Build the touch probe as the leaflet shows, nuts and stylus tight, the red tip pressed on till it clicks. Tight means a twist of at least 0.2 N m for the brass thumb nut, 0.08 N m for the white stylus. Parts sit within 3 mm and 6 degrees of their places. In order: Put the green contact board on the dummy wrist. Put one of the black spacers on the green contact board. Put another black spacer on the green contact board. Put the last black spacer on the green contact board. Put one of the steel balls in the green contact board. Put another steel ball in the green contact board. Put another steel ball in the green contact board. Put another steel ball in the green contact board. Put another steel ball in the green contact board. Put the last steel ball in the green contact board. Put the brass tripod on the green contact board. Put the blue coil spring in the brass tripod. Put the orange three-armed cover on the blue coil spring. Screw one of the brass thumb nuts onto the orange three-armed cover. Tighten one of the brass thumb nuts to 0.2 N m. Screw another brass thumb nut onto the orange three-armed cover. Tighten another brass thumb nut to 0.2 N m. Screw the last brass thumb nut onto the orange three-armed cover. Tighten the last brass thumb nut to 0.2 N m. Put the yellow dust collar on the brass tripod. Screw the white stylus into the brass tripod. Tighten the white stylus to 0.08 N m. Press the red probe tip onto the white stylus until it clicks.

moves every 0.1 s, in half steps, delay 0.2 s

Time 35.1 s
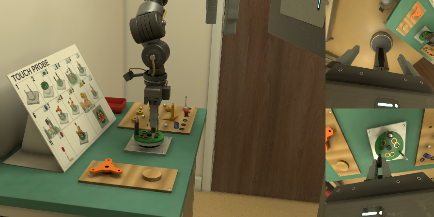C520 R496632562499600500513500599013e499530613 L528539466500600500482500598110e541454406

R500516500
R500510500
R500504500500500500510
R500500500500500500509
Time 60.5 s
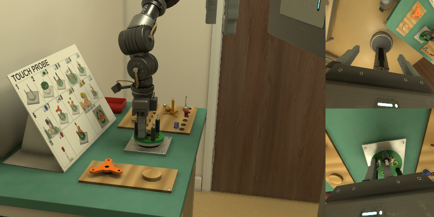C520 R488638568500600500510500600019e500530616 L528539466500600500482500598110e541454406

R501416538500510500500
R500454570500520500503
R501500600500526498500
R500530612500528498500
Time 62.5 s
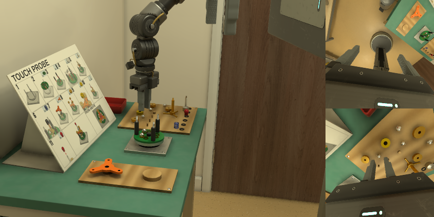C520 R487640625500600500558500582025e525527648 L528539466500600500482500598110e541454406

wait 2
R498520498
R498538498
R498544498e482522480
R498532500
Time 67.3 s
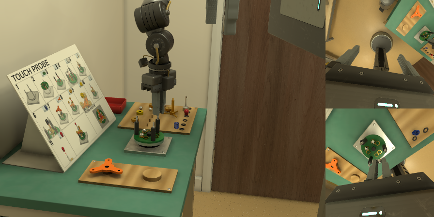C520 R500624572500600500564500577013e505526625 L528539466500600500482500598110e541454406

R500558500
R500558500
R500550500
R502538500
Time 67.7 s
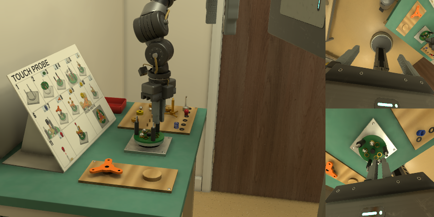C520 R500633572501600500564500577013e505533623 L528539466500600500482500598110e541454406

R502524500e499510494
R500512500
R498504500500500502510
R500500500500500500506
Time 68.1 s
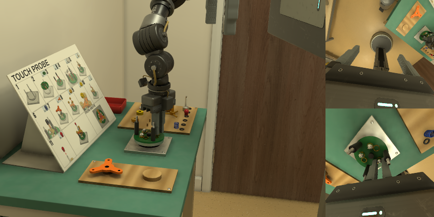C520 R500640572501600500564500577013e505536622 L528538466500600500482500598110e541454406

hold
hold
hold
hold
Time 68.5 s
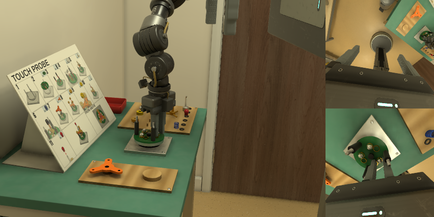C520 R500640572501600500564500577019e505536622 L528539466500600500482500598110e541454406

R500472500
R500442500
R498408502
R499398510500502500500
R496416545500506500500
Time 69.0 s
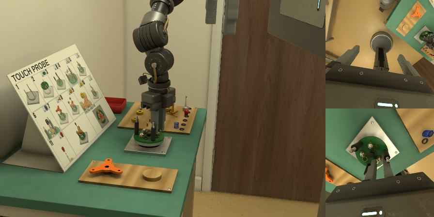C520 R500634572500600500564500577019e505530624 L528539466500600500482500598110e541454406

R493452581500512500500e544458568
R492496609502516500500e559476579
R490524617500518500503
R491540621500516500500
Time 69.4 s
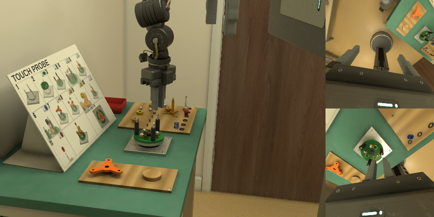C520 R499620582500600500568500574019e512522636 L528539465500600500482500598110e541454406

R489542621500516500500
R489540619500516500500
R489538619500518500500
R491538619502518500500
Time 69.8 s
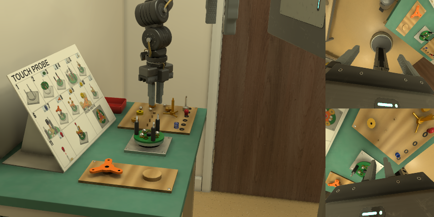C520 R497627605500600500575500566022e525523648 L528538466500600500482500598110e541454406

R491538619502516502500e536500525
R490538615500516502503
R490536609500514502500
R492528585500512500500
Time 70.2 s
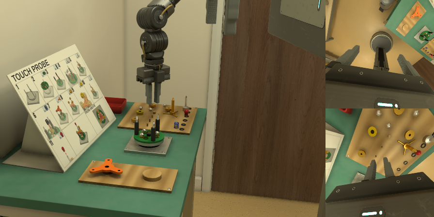C520 R495635627500600500582500557022e532523653 L528538466500600500482500598110e541454406

R493518559500508500500
R497508530
R499502510502502502500
hold
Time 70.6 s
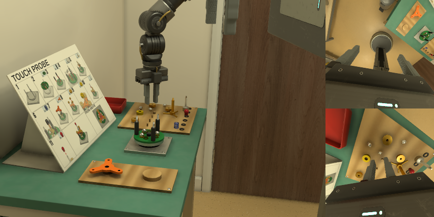C520 R493640643500600499586500551025e534525654 L528539466500600500482500598110e541454406

hold
R500500500
hold
hold
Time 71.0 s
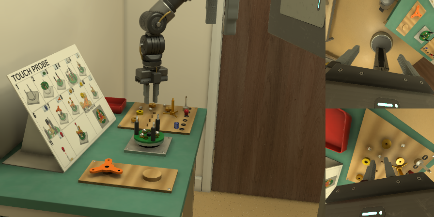C520 R493640643499600500586500550025e534525654 L528539466500600500482500598110e541454406

hold
R502520500
R500538502
R500544502
R498532502
R500518500
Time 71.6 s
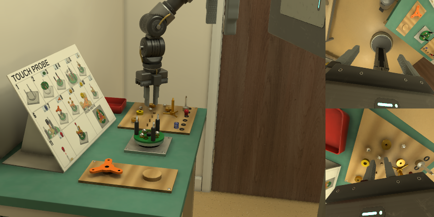C520 R493644643500600500586500550025e532528652 L528538466500600500482500598110e541454406

hold
hold
R500498500
R500498500500500500485
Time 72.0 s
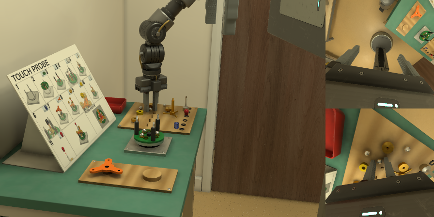C520 R493648644500600500586500550025e532530652 L528539466500600500482500598110e541454406

hold
R500500500
hold
hold
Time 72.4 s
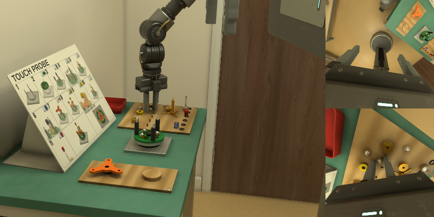C520 R493648644500600500586500550025e532530652 L528539466500600500482500598110e541454406

hold
hold
hold
hold
R500500500500500500497
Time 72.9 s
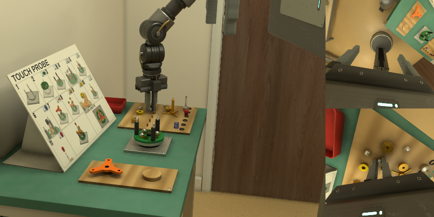C520 R493648644500600500586500550013e532530652 L528539466500600500482500598110e541454406

R500500500500500500497
R500500500500500500497
R500500500500500500506
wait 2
R501474494
R502450482500502500500
R503438447500508500500
R508446413500512498500e492472501
R508452387500514498500
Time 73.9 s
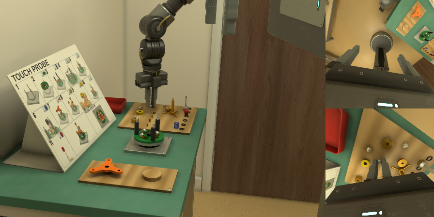C520 R493640640499600500587500549013e534526654 L528539466500600500482500598110e541454406

R507454381500514498500
R507456379500514500500
R509458381500514500500
R509456379500516500500
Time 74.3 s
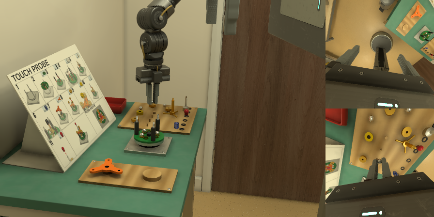C520 R495632618500600501592500540013e529523651 L528539466500600500482500598110e541454406

R509456381500516498500e439496451
R509456381500516498500e433492442
R509456379500514500500
R509458381500514500500
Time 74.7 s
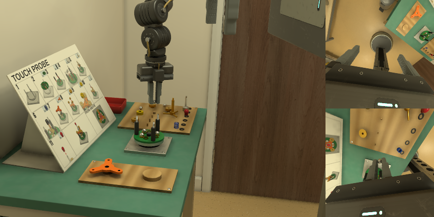C520 R497623595499600500595500530013e518523642 L528538466500600500482500598110e541454406

R510464385500514500500
R507486401500514498500
R507514425500510498500
R504536455500506500500
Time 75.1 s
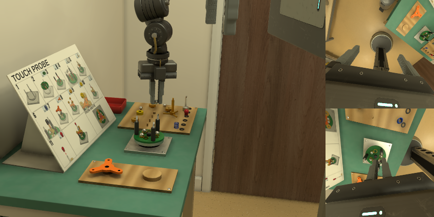C520 R498617573499600501598501522013e506523627 L528539466500600500482500598110e541454406

R500542480
R502530496
R500514502
hold
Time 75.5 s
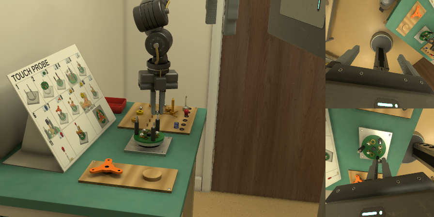C520 R499624568499600501598500519013e503528621 L528539466500600500482500598110e541454406

hold
hold
R500514498
R500532498e499514494
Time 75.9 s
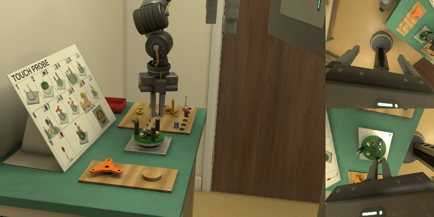C520 R499624568499600501598501519013e503529622 L528539466500600500482500598110e541454406

R500552500e501526490
R500560500
R500558500
R502550500
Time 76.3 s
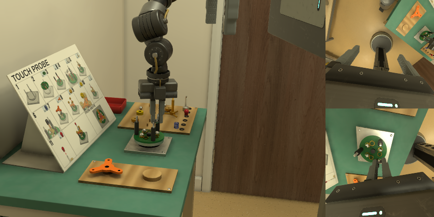C520 R499632567500600501598500519013e503533620 L528539466500600500482500598110e541454406

R500536500
R502524500
R500512500
R500504500500500500510
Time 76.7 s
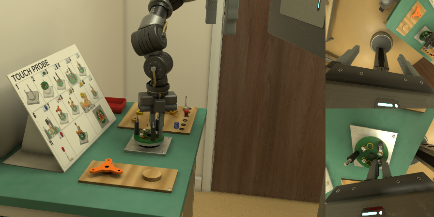C520 R499640567499600501598500519013e504538619 L528539466500600500482500598110e541454406

R500500500500500500506
hold
hold
hold
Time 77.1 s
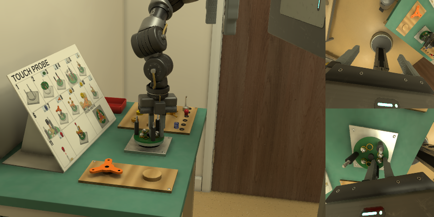C520 R499640567499600501598500519019e504539619 L528539466500600500482500598110e541454406

hold
R500474500
R500444500
R498410500
R499396506e492430521
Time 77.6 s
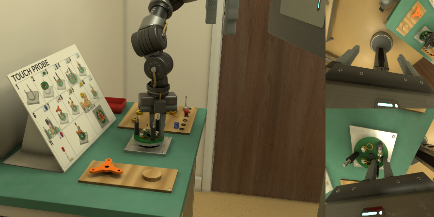C520 R499636567499600501598501519019e504536620 L528539466500600500482500598110e541454406

R493408535500498500500
R488438569500496498500
R483482600500494498500
R480516614500494498503
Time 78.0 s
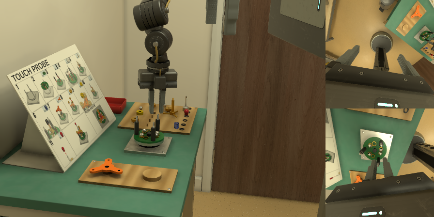C520 R497619573499600501598501520019e506524627 L528539465500600500482500598110e541454406

R479534620500492500500
R479538618500492500500
R478536616500492500500e555496553
R480536616500494500500e548494544
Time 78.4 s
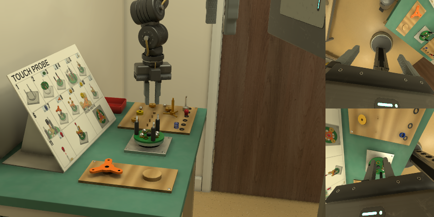C520 R493624595500600500597500525022e518524642 L528538466500600500482500598110e541454406

R478536616500494502500
R478538616500492502500
R479536618500492500500
R480536618500492500503
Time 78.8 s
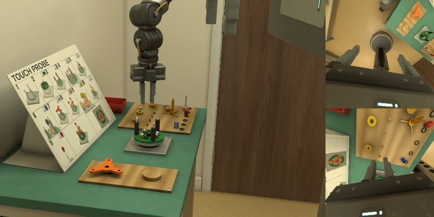C520 R489631617500600500596500530022e526524649 L528539466500600500482500598110e541454406

R480534612500494500500
R481532602500494502500
R483524582500496502500
R489518559502496502500
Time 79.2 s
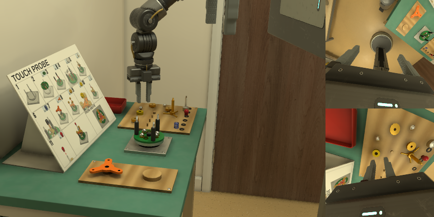C520 R485638639500600499594500534025e529526651 L528538466500600500482500598110e541454406

R495508531
R499504510
R500500500500500500500
hold
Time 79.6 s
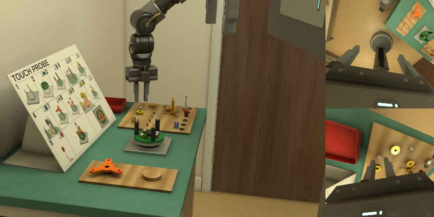C520 R484640647500600500593500536025e529528650 L528539466500600500482500598110e541454406

hold
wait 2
R500520498
R500538498e484518483
R502544498
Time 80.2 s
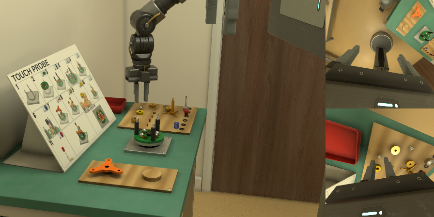C520 R484640647500600500593500536025e528528650 L528539466500600500482500598110e541454406

R500532500
R500518500
R500506500
hold
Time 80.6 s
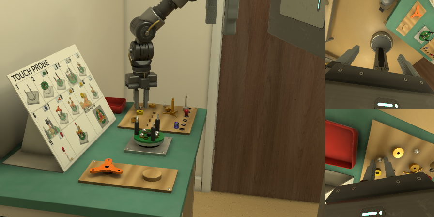C520 R484647647500600500593500536025e526532647 L528539466500600500482500598110e541454406

hold
R500498500500500500485
hold
R500500500
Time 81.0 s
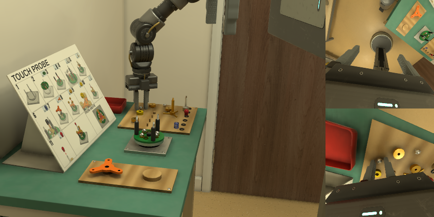C520 R484648647500600500593500536025e526532647 L528539466500600500482500598110e541454406

hold
hold
hold
R500500500500500500497
R500500500500500500497
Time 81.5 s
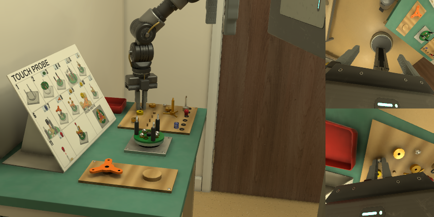C520 R484648647500600500593500536013e526532647 L528539466500600500482500598110e541454406

R500500500500500500506
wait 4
R502476496
R501454488
R502440460500498500500
R508444427500496500500
R509450399500494500500
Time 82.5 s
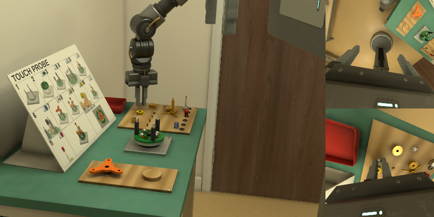C520 R484641644500600500593500536013e528528649 L528539466500600500482500598110e541454406

R510460389500494500500
R508466387500494498500
R510470387500494498500e466490475
R508468385498494498500
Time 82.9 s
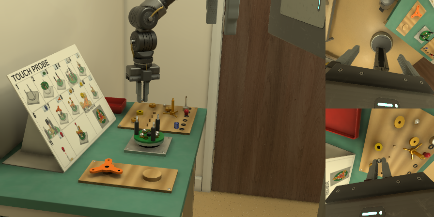C520 R486633624499600500592500539013e526524649 L528539466500600500482500598110e541454406

R510468387500494500500
R512468386500494500500
R512468386500494500500
R510468387500494498500
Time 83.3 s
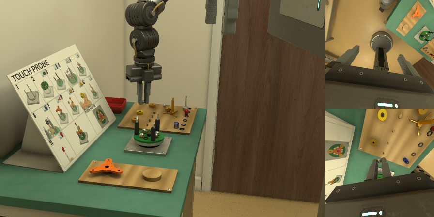C520 R488627602499600500590500543013e519523643 L528539466500600500482500598110e541454406

R510468387500494498500e442494437
R510468387500494498500e439490427
R510470389500494500500
R509486401500494500500
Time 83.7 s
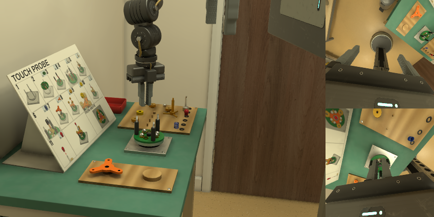C520 R490620581500600500589500546013e508523631 L528539466500600500482500598110e541454406

R507506421
R506526453
R502534480
R502526496
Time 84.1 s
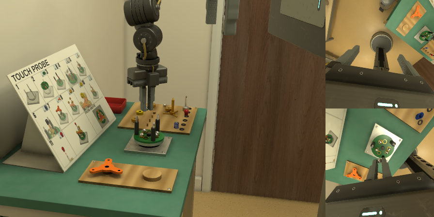C520 R491620565500600501587500549013e500525618 L528539466500600500482500598110e541454406

hold
hold
hold
R500500500
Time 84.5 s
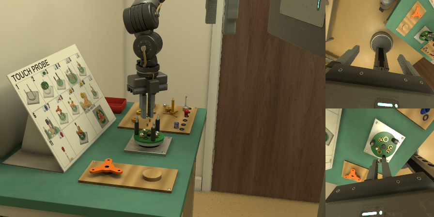C520 R491624564500600500587500549013e500527617 L528538466500600500482500598110e541454406

R500508500
R500524502
R500542502
R500556502
